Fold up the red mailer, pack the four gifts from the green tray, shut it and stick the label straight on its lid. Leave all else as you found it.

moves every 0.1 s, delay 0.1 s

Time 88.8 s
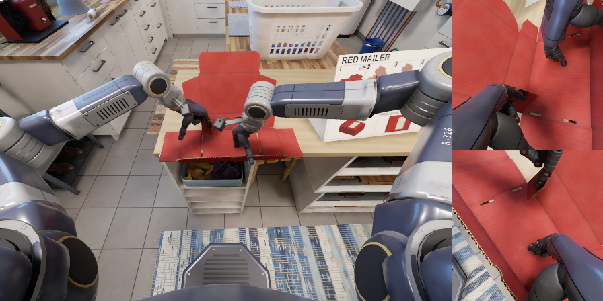C554 R511616335516593466466538586096t515488623i521603625m504605625r488607621l472604602e584535307 L469607353487599489426483435070t515512623i515398624m506456575r490460566l478461560e392560299 E500554

Li500504502
Rm500519496 Li500505501
Li500504501
Li500503501
hold
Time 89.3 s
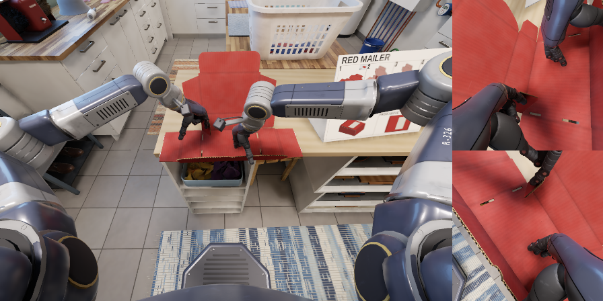C554 R511616335516593466466538586096t515488623i521604625m504605625r488607621l472604602e584535307 L469607353487599489426483435067t515512623i515404626m506456575r490460566l478461560e392560299 E500554

Rm500519495 Li500501500
Rm500520495
Li500499500
Li500498500
L498501500
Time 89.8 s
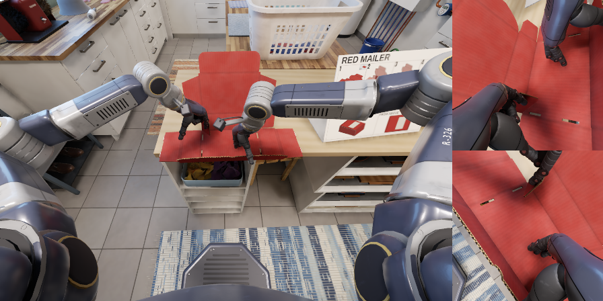C554 R511616335516593466466538586096t515488623i521604625m504606625r488607621l472604602e584535307 L469607353487599489426483435066t515512623i515404626m506456575r490460566l478461560e392560299 E500554

L490500497i500498499
L482499493
Rm499520495 L477493492501499499500i500497499
L478486492502499497500i500493499
Rm499521495 L480473490504500495500i500492498e481492477
